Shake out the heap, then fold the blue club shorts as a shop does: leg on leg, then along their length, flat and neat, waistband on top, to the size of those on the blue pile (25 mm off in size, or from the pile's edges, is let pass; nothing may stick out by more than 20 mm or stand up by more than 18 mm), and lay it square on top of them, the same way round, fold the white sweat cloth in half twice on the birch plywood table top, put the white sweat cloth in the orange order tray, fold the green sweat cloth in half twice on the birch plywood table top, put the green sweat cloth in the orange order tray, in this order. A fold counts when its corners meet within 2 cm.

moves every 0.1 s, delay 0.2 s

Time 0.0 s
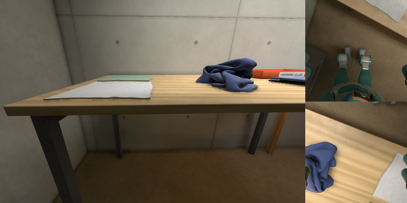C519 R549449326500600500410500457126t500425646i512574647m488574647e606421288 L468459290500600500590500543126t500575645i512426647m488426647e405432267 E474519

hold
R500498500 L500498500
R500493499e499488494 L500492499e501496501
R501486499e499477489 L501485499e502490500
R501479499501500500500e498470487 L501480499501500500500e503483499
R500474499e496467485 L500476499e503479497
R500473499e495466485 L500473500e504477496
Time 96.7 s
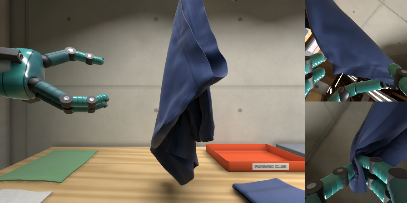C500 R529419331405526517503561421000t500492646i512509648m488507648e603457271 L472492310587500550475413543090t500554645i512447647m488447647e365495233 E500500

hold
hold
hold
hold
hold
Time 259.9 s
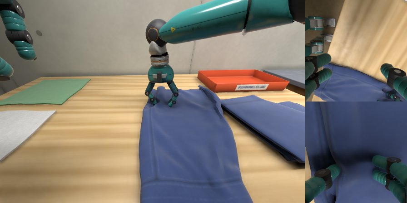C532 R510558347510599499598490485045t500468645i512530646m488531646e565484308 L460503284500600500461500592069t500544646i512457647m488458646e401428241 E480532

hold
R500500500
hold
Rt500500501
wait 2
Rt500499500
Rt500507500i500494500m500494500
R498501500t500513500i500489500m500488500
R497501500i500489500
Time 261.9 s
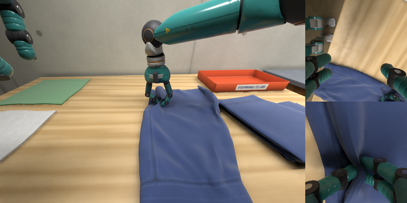C532 R507559347510599499598490485003t500492642i512512645m488512645e561484308 L460503284500600500461500592069t500544646i512457647m488458646e401428241 E480532

Rt500498502m500500501
Rt500498502i500501501m500501501
Rt500498501
hold
Rt500503499i500498499m500497499
R499501500t500513495i500490497m500490497
Rt500522488i500482492m500482492
R498500500t500525485i500479490m500478490
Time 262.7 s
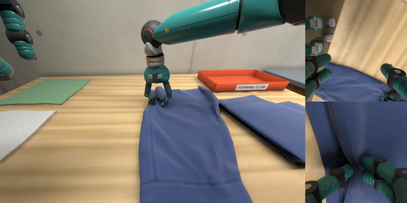C532 R507559347510599499598490484004t500491644i512512645m488512646e561484308 L460503284500600500461500592069t500544646i512457647m488458646e401428241 E480532

R497501501t500523485i500479490
R497501501m500479490
R497501501
hold
hold
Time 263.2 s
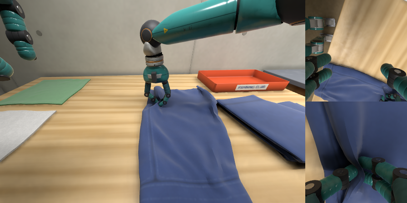C532 R506559348510599499598490484000t500494642i512510645m488510645e560484308 L460503284500600500461500592069t500544646i512457647m488458646e401428241 E480532

R499501500
R498498500
R498496500
R498494501
R498493501
R498493500
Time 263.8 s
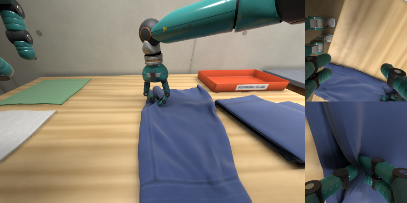C532 R505557348510599499598490485000t500494642i512509645m488510645e560483308 L460503284500600500461500592069t500544646i512457647m488458646e401428241 E480532

R499494500
R499496500
hold
hold
hold
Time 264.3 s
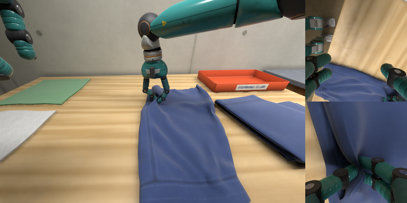C532 R504555348510599499598490485000t500494642i512509645m488510645e560482308 L460503284500600500461500592069t500544646i512457647m488458646e401428241 E480532

hold
R498500501499500498500
R496499501499500496500
R494500501499500495500
R493500501499500493500
R491501500499500492500
R491500500499500491500
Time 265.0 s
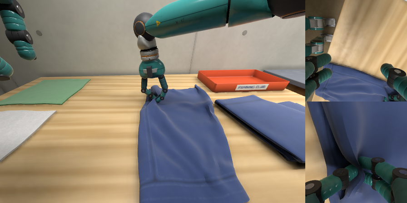C532 R503555348516599497597484485000t500495642i512509645m488510645e552482307 L460503284500600500461500592069t500544646i512457647m488458646e401428241 E480532

R492501501499500491500
R491500501499500492500
R491501501499500492500
R492501500499500492500
R494500499499500494500
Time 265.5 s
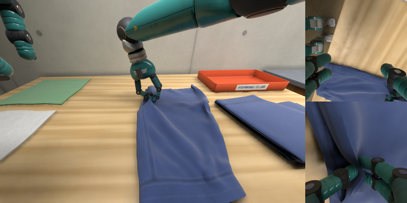C532 R499555348531595495594468485000t500495642i512509645m488510645e531482301 L460503284500600500461500592069t500544646i512457647m488458646e401428241 E480532

R497499499500500497500e465503477
Re483501488
hold
hold
hold
